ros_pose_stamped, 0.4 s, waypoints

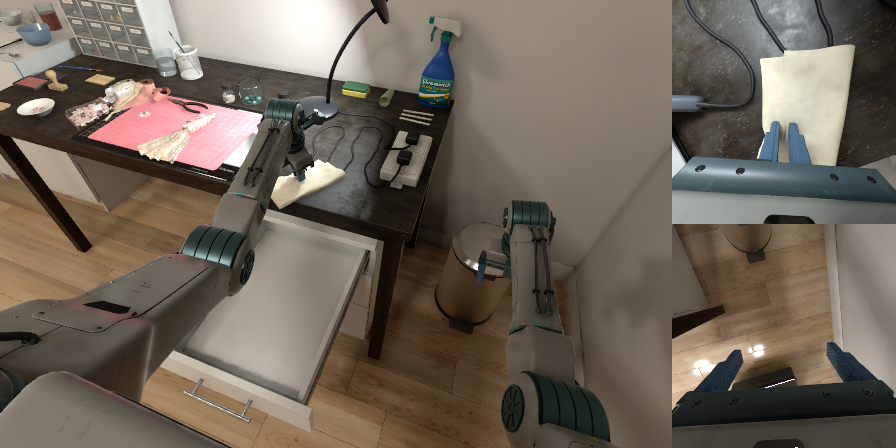R 713 -169 670, -1 -16 -99, -14 -98 16, 110. L 804 394 767, 27 4 -96, -53 -83 -19, 11. Head 21 46. Camera 130 29 1371, 65 25 -72, 36 -93 0
right_pose: {position: {x: 0.7128, y: -0.1687, z: 0.6698}, orientation: {x: 0.994, y: -0.070, z: 0.001, w: 0.080}}
right_gripper: {position: 0.1100}
left_pose: {position: {x: 0.8043, y: 0.3936, z: 0.7675}, orientation: {x: -0.947, y: 0.289, z: -0.127, w: 0.060}}
left_gripper: {position: 0.0108}
head: {pan: 0.367, tilt: 0.804}

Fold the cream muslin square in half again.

right_pose: {position: {x: 0.7130, y: -0.1688, z: 0.6698}, orientation: {x: 0.995, y: -0.066, z: -0.001, w: 0.077}}
left_pose: {position: {x: 0.8021, y: 0.3952, z: 0.7722}, orientation: {x: -0.953, y: 0.285, z: -0.102, w: -0.017}}
left_gripper: {position: 0.0107}
head: {pan: 0.372, tilt: 0.807}
